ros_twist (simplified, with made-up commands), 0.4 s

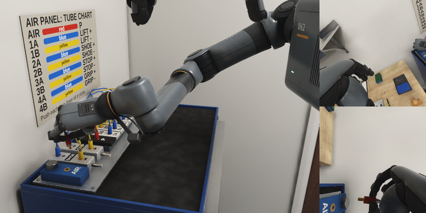R 699 11 131, 52 -46 -71, 82 49 29, 0, tips 16 34 107, 25 56 109, 6 45 64, -14 43 57. L 422 333 441, 0 0 -100, -100 0 0, 96, tips 17 13 122, 29 -106 123, 6 -107 125, -18 -107 121. Base. Camera 460 652 453, 1 -94 -35, -100 -1 0

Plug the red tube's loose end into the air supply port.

right_twist: {linear: {x: 0.021, y: -0.018, z: -0.119}, angular: {x: -0.17, y: -0.18, z: -0.02}}
right_gripper: {position: 0.000}
right_thumb: {thumb_x: 0.001, thumb_y: -0.007, thumb_z: 0.004}
right_index: {index_x: 0.000, index_y: 0.006, index_z: 0.004}
right_middle: {middle_x: 0.000, middle_y: 0.000, middle_z: 0.000}
right_ring: {ring_x: 0.000, ring_y: 0.000, ring_z: 0.000}
left_twist: {linear: {x: 0.000, y: 0.000, z: 0.000}, angular: {x: 0.00, y: 0.00, z: 0.00}}
left_gripper: {position: 0.096}
left_thumb: {thumb_x: 0.000, thumb_y: 0.000, thumb_z: 0.000}
left_index: {index_x: 0.000, index_y: 0.000, index_z: 0.000}
left_middle: {middle_x: 0.000, middle_y: 0.000, middle_z: 0.000}
left_ring: {ring_x: 0.000, ring_y: 0.000, ring_z: 0.000}
cmd_vel: {linear: {x: 0.000, y: 0.000}, angular: {z: 0.000}}
